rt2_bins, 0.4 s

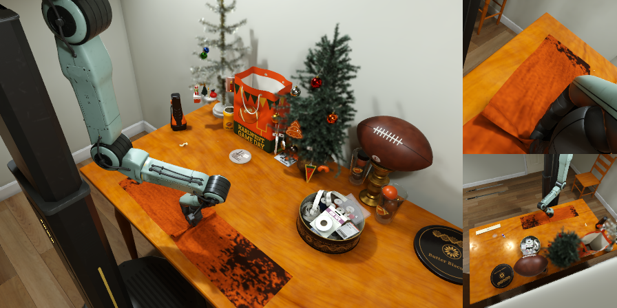R 218 -166 787, -1 -5 -100, 4 100 -5, 0, tips 19 52 146, 24 67 150, 5 62 148, -16 61 145. Camera -247 -813 1759, 55 54 -64, 70 -71 0

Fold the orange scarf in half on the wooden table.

0 128 100 156 96 127 128 254 128 129 128 128 127 127 128 126 128 128 127 128
